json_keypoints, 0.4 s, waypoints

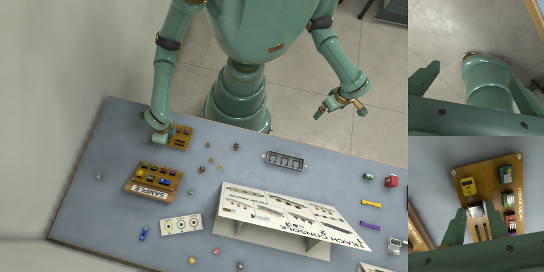R 205 -462 854, 0 0 -100, -78 63 0, 32. L 372 176 879, 0 0 -100, 0 -100 0, 110. Base. Camera 616 -485 1896, -32 15 -94, 41 91 0
{"right": {"points": [204.8, -461.4, 974.5, 225.0, -478.1, 854.4, 184.1, -445.2, 854.5]}, "left": {"points": [372.1, 175.7, 999.1, 372.0, 110.8, 879.0, 372.1, 240.8, 879.1]}, "base": [0.0, 0.0, 0.000]}

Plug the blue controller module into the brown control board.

{"right": {"points": [222.2, -478.8, 1043.1, 244.8, -492.8, 923.2, 200.0, -465.7, 923.0]}, "left": {"points": [372.2, 175.9, 999.0, 372.2, 110.9, 879.0, 372.2, 240.9, 879.0]}}
